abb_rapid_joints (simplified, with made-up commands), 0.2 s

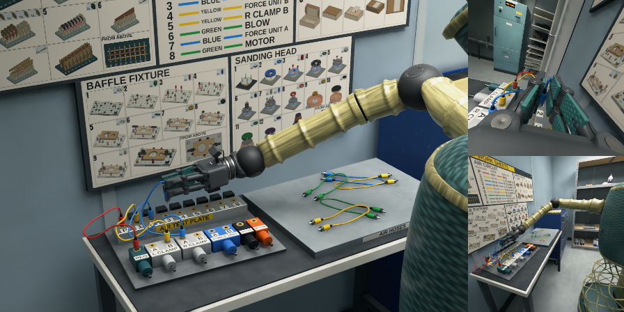R joints 98 27 55 80 49 -36 46, 915 80 153, 24 97 -9, 97 -24 -1, 12. Torso joints 535. Base. Camera -415 921 931, 72 -57 -41, -63 -78 -2
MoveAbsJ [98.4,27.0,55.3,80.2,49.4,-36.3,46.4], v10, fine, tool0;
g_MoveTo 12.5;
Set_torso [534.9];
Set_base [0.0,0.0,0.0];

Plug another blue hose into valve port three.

MoveAbsJ [96.3,25.2,54.4,74.8,48.6,-39.2,47.5], v200, fine, tool0;
g_MoveTo 0.0;
